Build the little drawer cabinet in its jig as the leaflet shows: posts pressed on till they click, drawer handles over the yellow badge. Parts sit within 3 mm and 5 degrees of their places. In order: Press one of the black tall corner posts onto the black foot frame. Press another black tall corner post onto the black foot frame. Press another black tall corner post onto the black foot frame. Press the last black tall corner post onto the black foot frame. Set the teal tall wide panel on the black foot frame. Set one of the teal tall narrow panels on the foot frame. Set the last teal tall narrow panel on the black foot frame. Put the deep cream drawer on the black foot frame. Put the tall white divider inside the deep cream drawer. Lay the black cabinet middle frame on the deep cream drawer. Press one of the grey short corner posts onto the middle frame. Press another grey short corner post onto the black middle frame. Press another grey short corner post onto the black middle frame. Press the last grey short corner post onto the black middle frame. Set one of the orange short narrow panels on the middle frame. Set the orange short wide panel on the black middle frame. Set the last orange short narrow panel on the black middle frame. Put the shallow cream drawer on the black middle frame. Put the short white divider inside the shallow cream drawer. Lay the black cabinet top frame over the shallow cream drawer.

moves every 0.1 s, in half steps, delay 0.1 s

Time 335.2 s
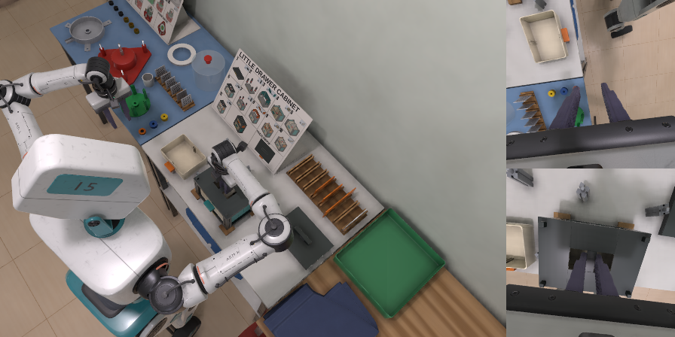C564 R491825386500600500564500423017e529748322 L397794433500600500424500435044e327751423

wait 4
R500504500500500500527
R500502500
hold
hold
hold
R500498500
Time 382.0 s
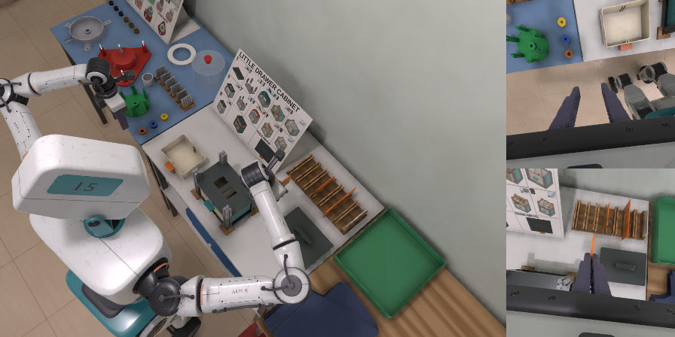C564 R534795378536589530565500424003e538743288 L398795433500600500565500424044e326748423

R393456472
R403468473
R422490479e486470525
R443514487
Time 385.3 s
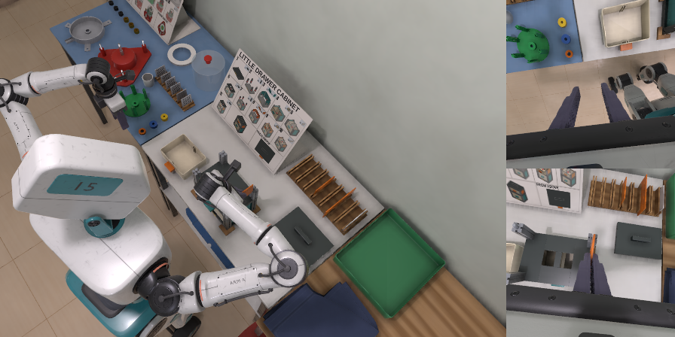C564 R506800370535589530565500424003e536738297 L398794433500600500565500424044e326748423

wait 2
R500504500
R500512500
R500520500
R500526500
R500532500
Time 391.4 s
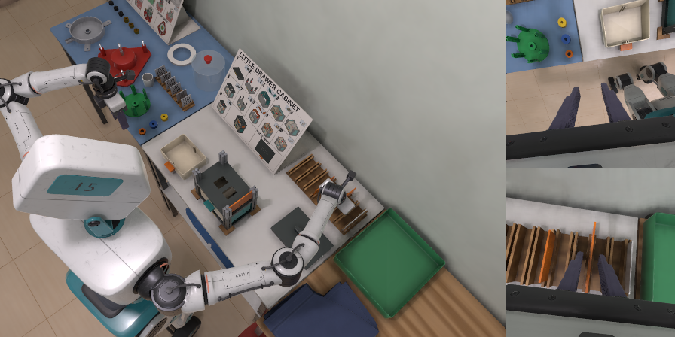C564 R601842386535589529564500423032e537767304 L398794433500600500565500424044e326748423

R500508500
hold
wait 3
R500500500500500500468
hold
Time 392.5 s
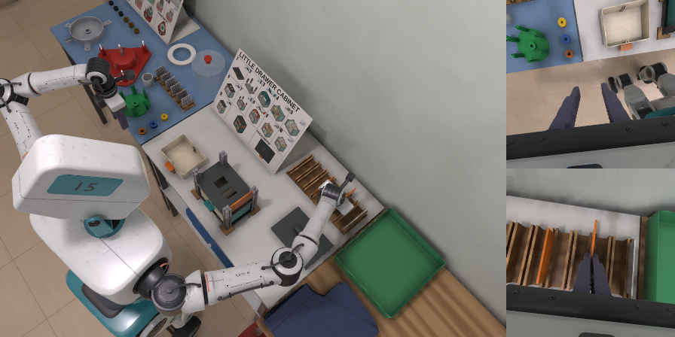C564 R601843386535589529564500423003e537768305 L397794433500600500565500424044e326748423

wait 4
R502500498
hold
hold
R502484498
R500464498
R498434498498500500500
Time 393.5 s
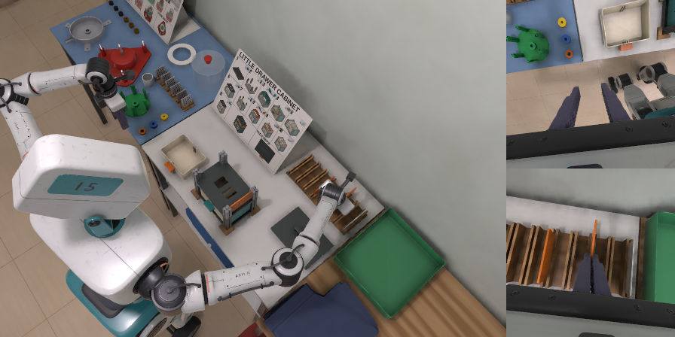C564 R601841386535589529565500424003e537767304 L398794433500600500565500424044e326748423

R492416501500496500500
R463416508500482500500
R429424513500468500500
R399432516500454502500
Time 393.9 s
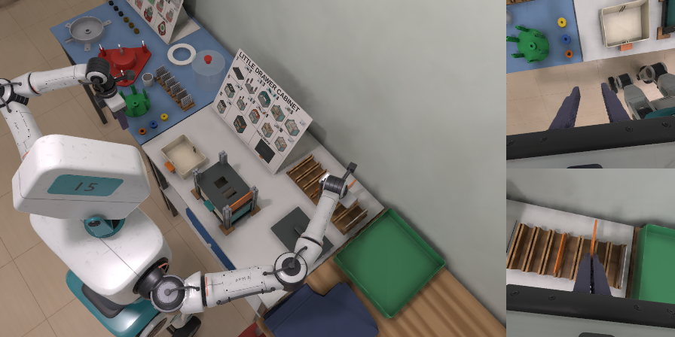C564 R595824387532589532571499430003e539760300 L398794433500600500565500424044e326748423

R379440518500444502500e506472455
R369444519500440502500e503474464
R365444519500440502500
R365446517498440502500
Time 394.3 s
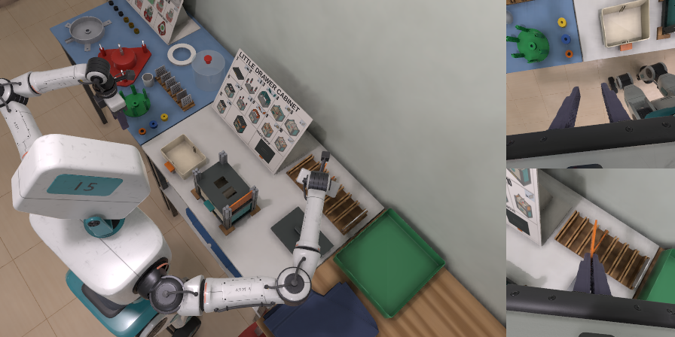C564 R569810390517589542593499464003e540754289 L398794433500600500565500424044e326748423

R365446517498440502500
R365444517500438502500
R363446515500438502500
R363446515500438502500
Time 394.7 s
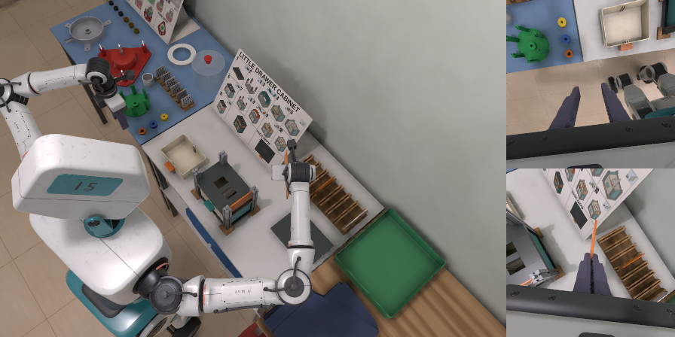C564 R536797394495589545599499515003e539750289 L398794433500600500565500424044e326748423

R367446515500440502500e492476539
R379454512500446502500
R394468508500452502500
R416492506500462502500
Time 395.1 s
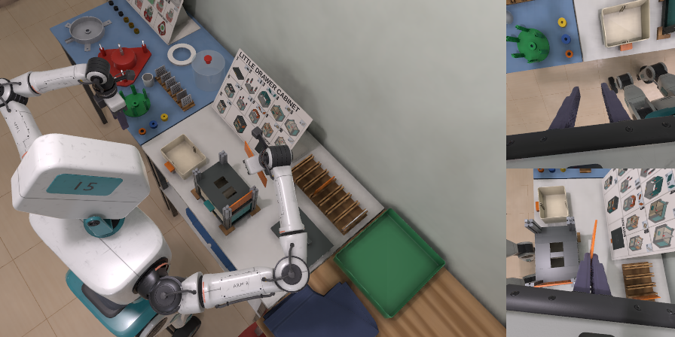C564 R512787396478589540587499550003e538746296 L397794433500600500565500424044e326748423

R438512506500472502500
R466524503500484502500
R490528501
R500518500
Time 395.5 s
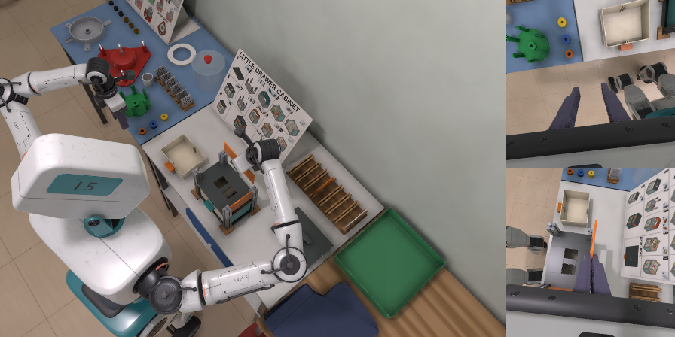C564 R501790397471589535577500564003e537747302 L397794433500600500565500424044e326748423

R500506500
hold
hold
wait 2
R500502500498498500500
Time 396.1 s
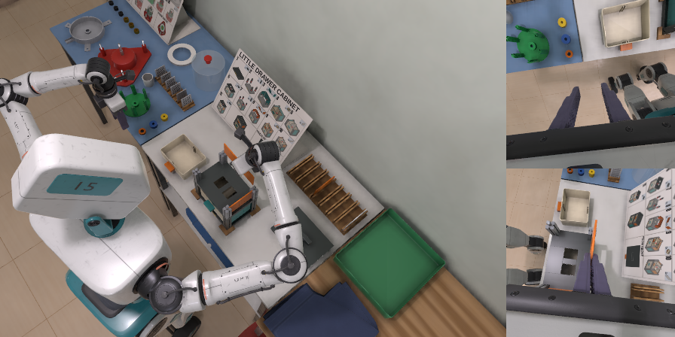C564 R501792397471589535577500564003e537748301 L398794433500600500565500424044e326748423

R500506500
R500510500
R500512500
R500512500
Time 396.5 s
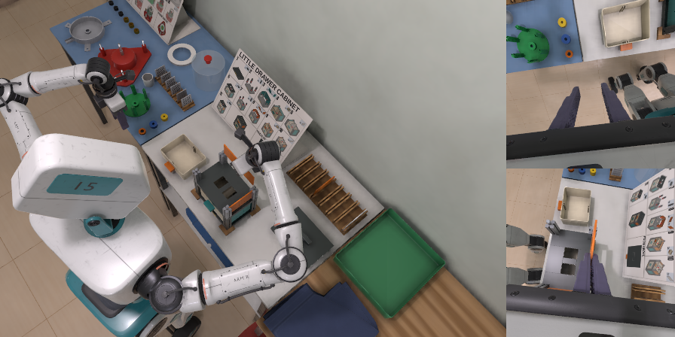C564 R501794397470589534576500565003e537749302 L398794433500600500565500424044e326748423

R500510500
R500510500
R500510500
R500512500
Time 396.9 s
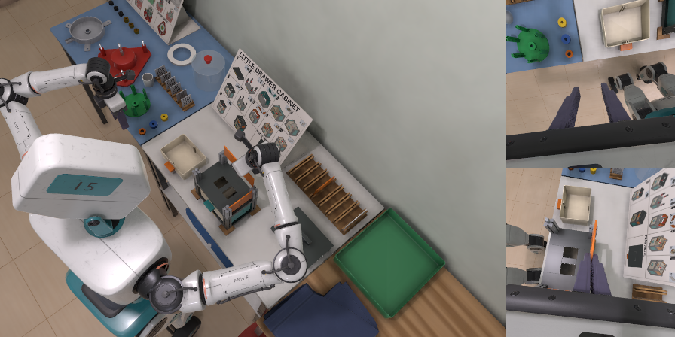C564 R501796397470589534576500565003e537750302 L398794433500600500565500424044e326748423

R500512500
R500510500
R500510500
R500512500
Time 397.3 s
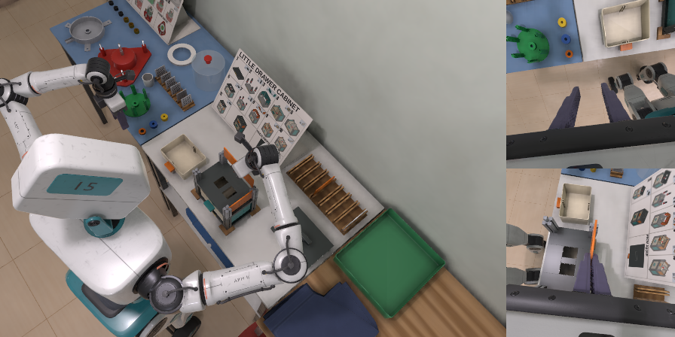C564 R501798397470589534576500565003e538751302 L398794433500600500565500424044e326748423

R500508500
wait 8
R500500502
hold
hold
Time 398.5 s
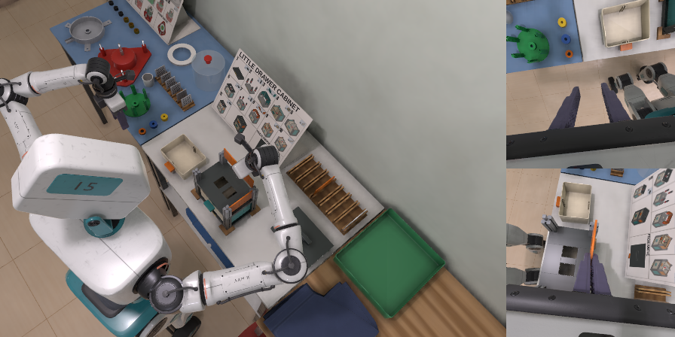C564 R501800397470589534576501565003e538752302 L398794433500600500565500424044e326748423

R500506500
R500512500
R500520500
R500528500
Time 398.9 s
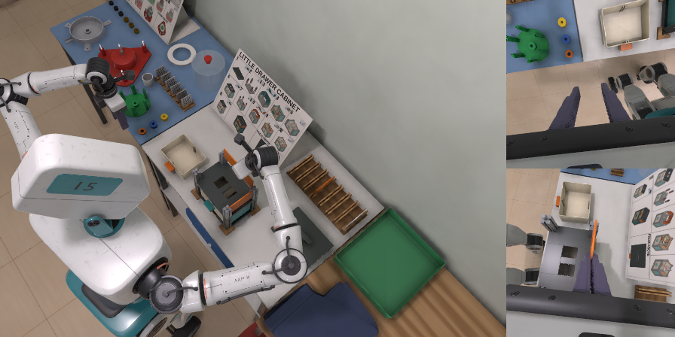C564 R501801397470589534576500565003e538752301 L397794433500600500565500424044e326748423

R500534500
R500534500
R500532500
R500530500e500502500
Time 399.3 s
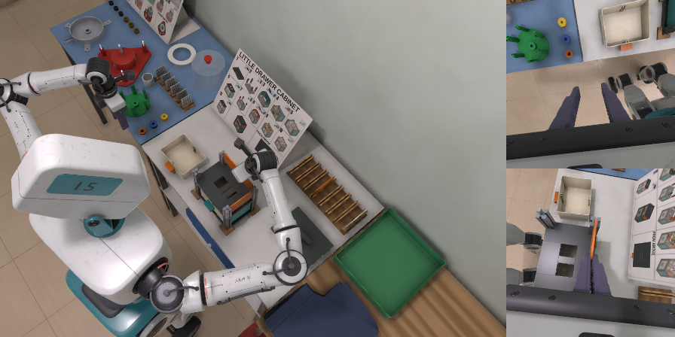C564 R501808397470589534576500565003e538755301 L398794433500600500565500424044e326748423

R500520500e500502500
R500510500e500502500
R502506500e500500500
R500506500e500500500
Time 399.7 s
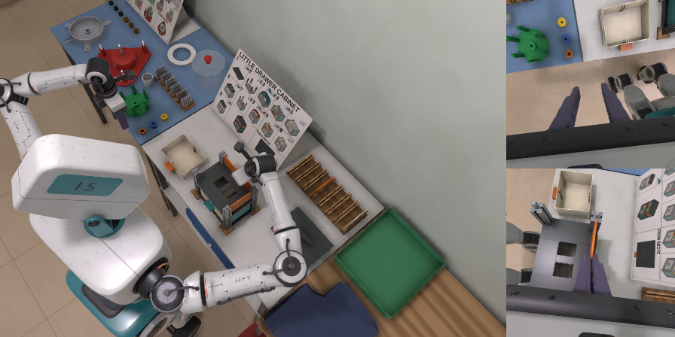C564 R501813397470589534576500565003e538756301 L397794433500600500565500424044e326748423

Re500502500
hold
hold
hold
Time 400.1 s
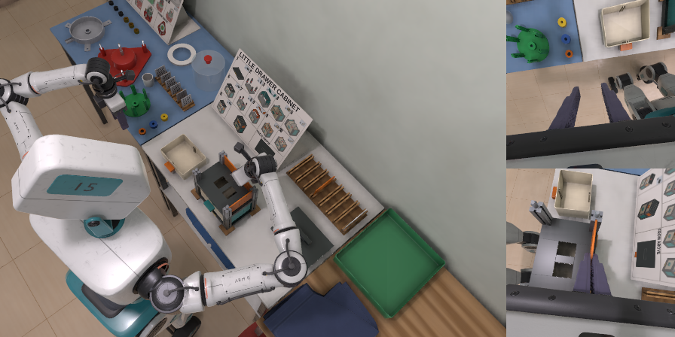C564 R501813397470589534576500565003e538756301 L397794433500600500565500424044e326748423

hold
R500502500500500500529
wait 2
R500500500
hold
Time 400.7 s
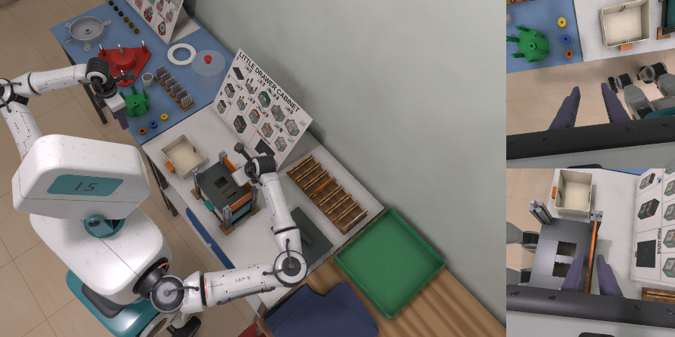C564 R501813397470589534576500565032e538757301 L398794433500600500565500424044e326748423

R500496500
R500484500
R502468500
R504450502500504500500
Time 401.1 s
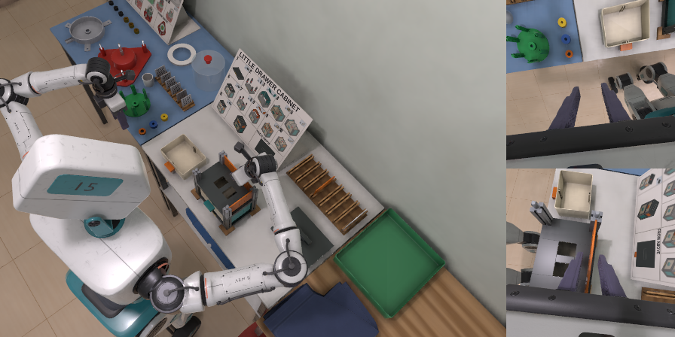C564 R501812397470589534576500565032e538756301 L398794433500600500565500424044e326748423

R512440503500508500500
R539456504500520500500
R569482507500536500500
R597508509500550500500
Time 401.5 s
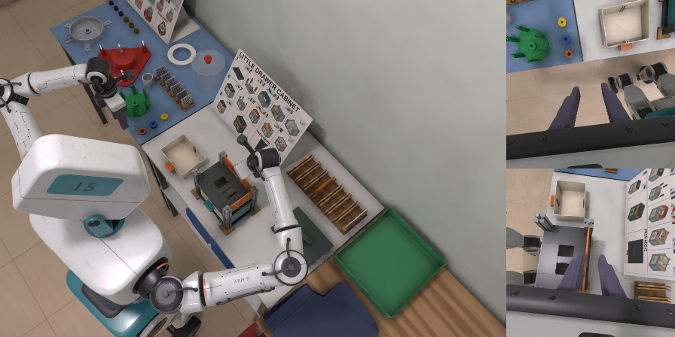C564 R505801397473589537581500558032e538752300 L397794433500600500565500424044e326748423

R620524511500562500500
R630534512500568500500
R636538511500570498500
R637540509500572498500
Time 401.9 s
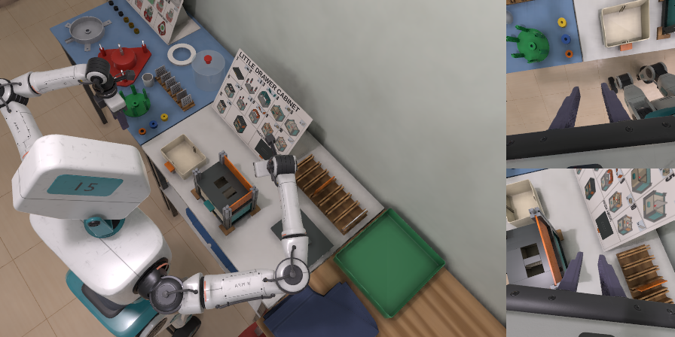C564 R530805400491589545598501517032e539752295 L398794433500600500565500424044e326748423

R637538509500572498500e498502516
R637538507500572498500e495502531
R635538505500572498500e490506545
R623542504500566498500e487514555
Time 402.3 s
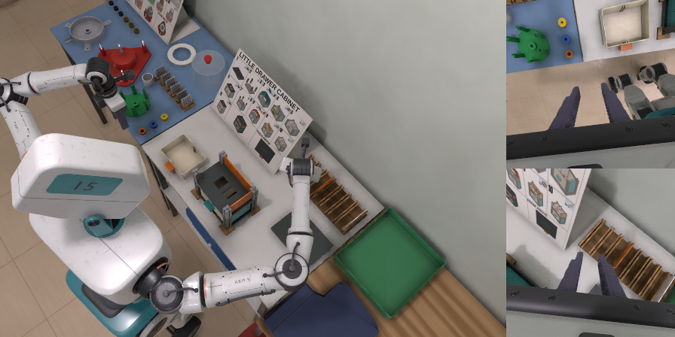C564 R564815401519590540590501457032e538754302 L397794433500600500565500424044e326748423

R607542506502558498500e483516556
R581548502502544498500
R554554501500528498500
R526546503500514498500
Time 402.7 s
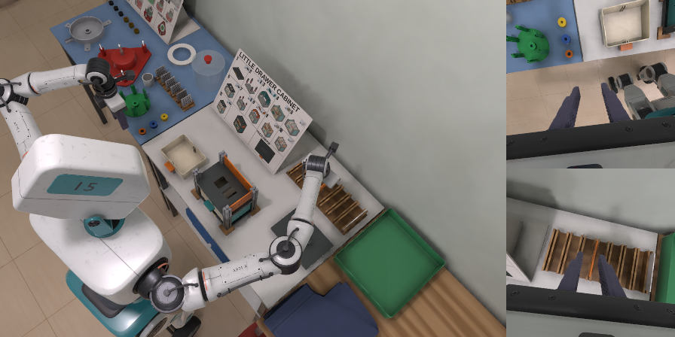C564 R584823402532590531569501428032e535757311 L397795433500600500565500424044e326748423

R508534503
R500518502
hold
hold
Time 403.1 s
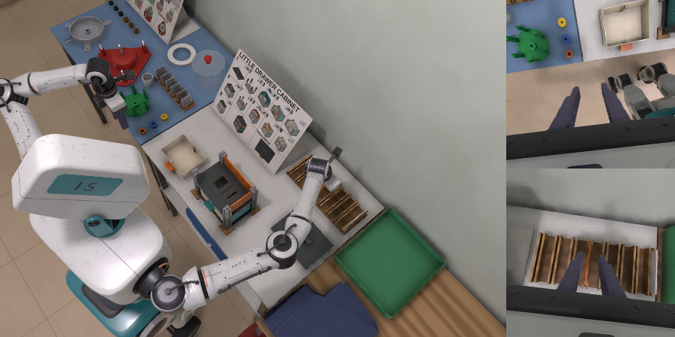C564 R587831402534589529564500423032e534761315 L398794433500600500565500424044e326748423

hold
hold
R498508500500500498500
R498516500
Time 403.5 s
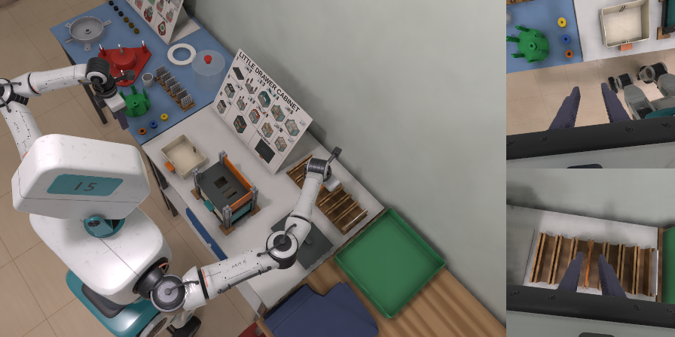C564 R587831402535589529564500423032e534761315 L398794433500600500565500424044e326748423

R498526498
R498534500
R498538502
R500534500
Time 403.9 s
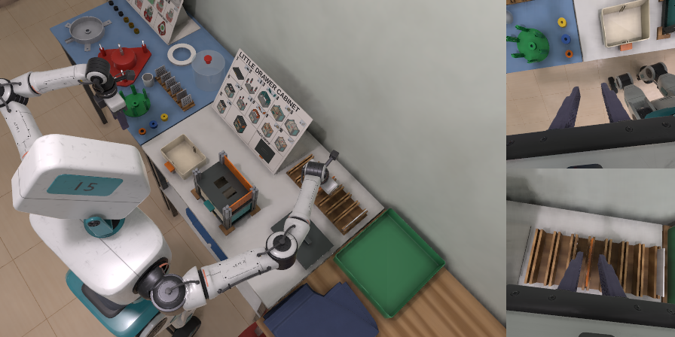C564 R587837402535589529564500423032e534764315 L398794433500600500565500424044e326748423

R500528500
R500518500
R500510500
hold
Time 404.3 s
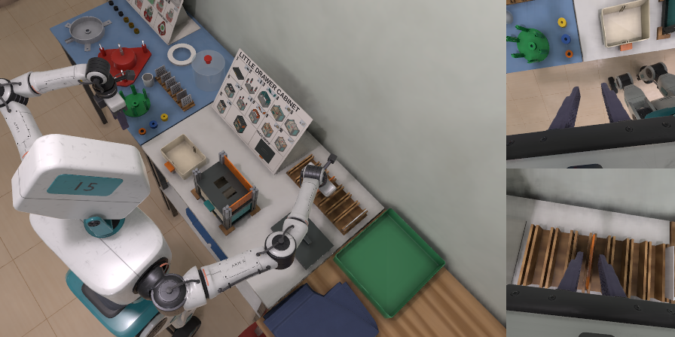C564 R587843402535589529564500423032e533767316 L398794433500600500565500424044e326748423

hold
hold
hold
R500500500500500500468
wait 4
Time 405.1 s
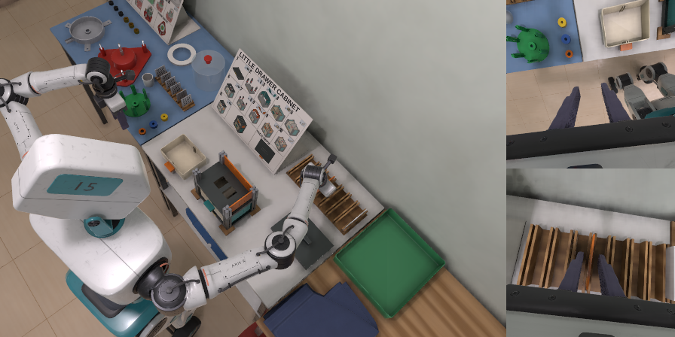C564 R587843402535589529564500423009e533767316 L398794433500600500565500424044e326748423

hold
hold
hold
R500484500
R500466500
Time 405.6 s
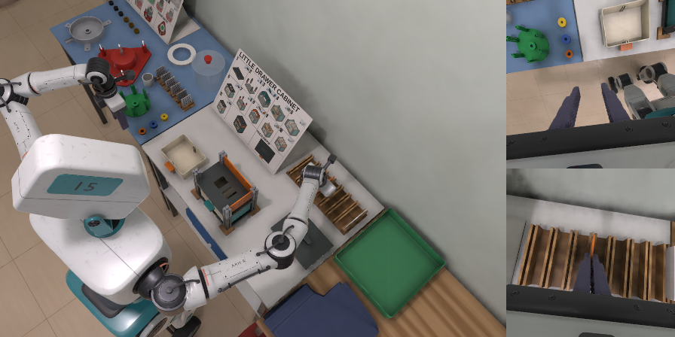C564 R587843402535589529564500424003e533767316 L398794433500600500565500424044e326748423

R500438500
R500414498
R498394498
R490386501
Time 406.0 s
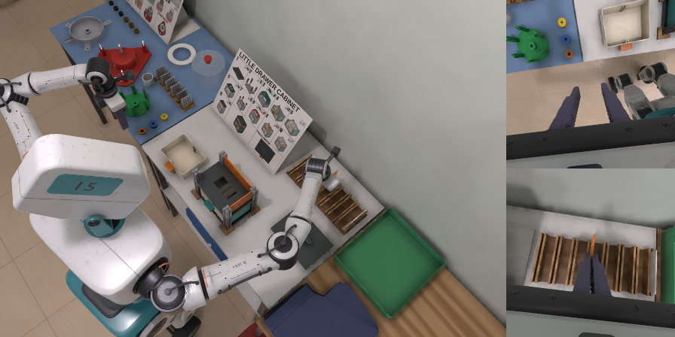C564 R587827402535589529564500423003e534761314 L398794433500600500565500424044e326748423

R468396501
R440414500
R410436503
R388456503
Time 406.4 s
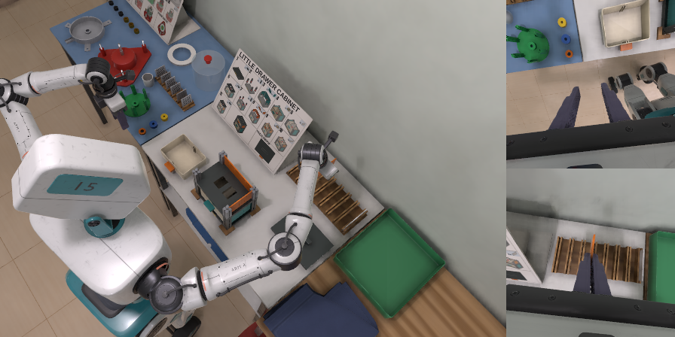C564 R577806402536589529564500423003e535750310 L398794433500600500565500424044e326748423

R378468502e497468488
R376474502e492466499
R374476502
R372476502
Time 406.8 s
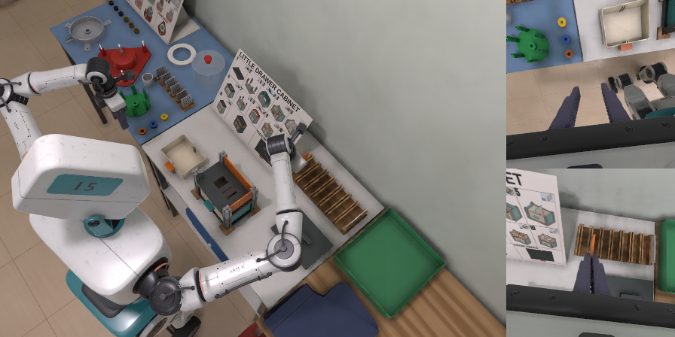C564 R547797403536589529564499423003e533741309 L398794433500600500565500424044e326748423

R372474504500500502500
R374474504
R374474502
R374474502
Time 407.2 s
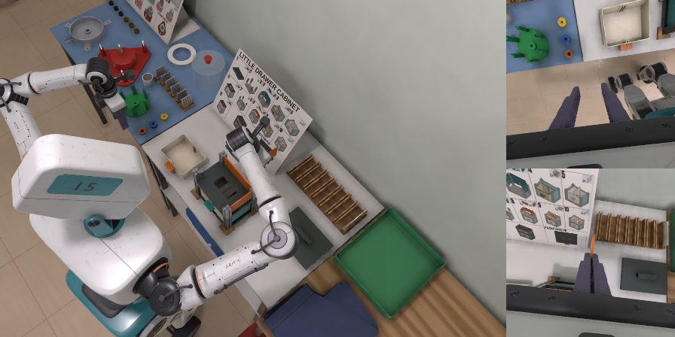C564 R519791403536589530564500423003e528735316 L398794433500600500565500424044e326748423

R374474502e455464551
R378474502
R382480501
R392490502
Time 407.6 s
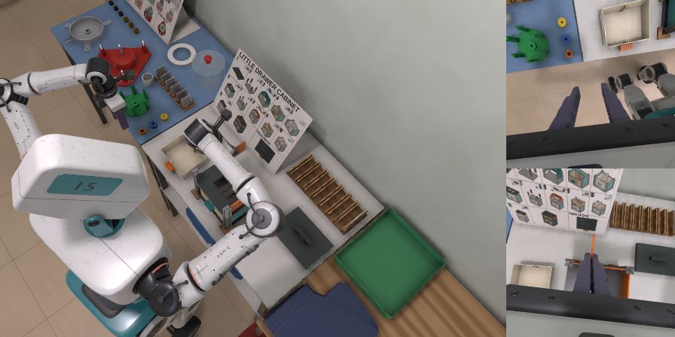C564 R495786404535589530564500423003e520729324 L397794433500600500565500424044e326748423

R416508502
R440526502
R470534501
R492530501
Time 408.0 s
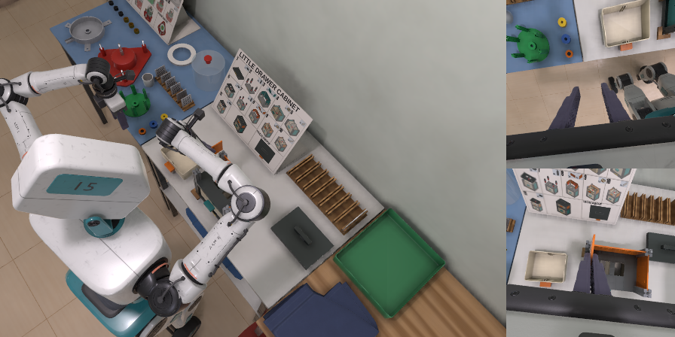C564 R478789404535589529564500423003e511727334 L397794433500600500565500424044e326748423

R500516500
R500504500
R500500500
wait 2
R500502500
hold
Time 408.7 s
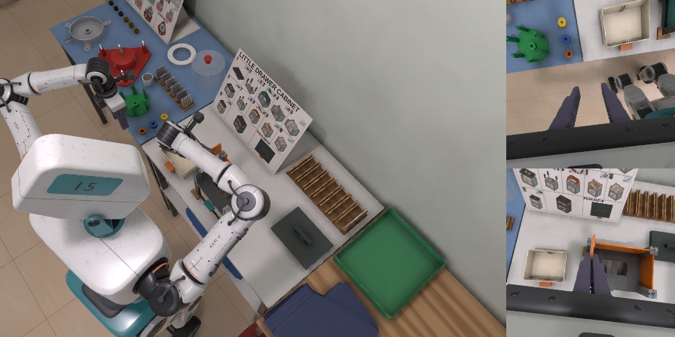C564 R478792404535589529564500423003e511728335 L398794433500600500565500424044e326748423

R498504500498498500500
R498508500
R500510500500500500500
R500510500
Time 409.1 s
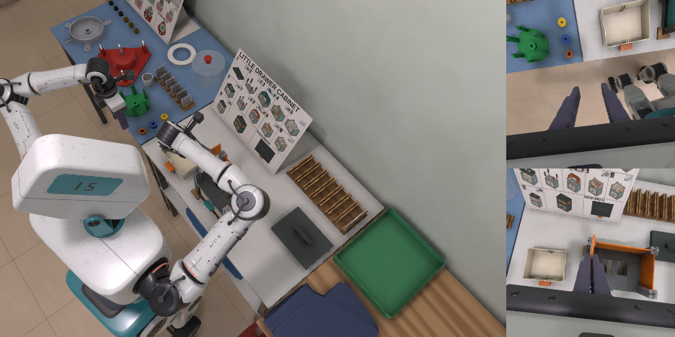C564 R478793404535589529565499424003e511729335 L397794433500600500565500424044e326748423

R502510500
R500510500
R500510500
R500510500
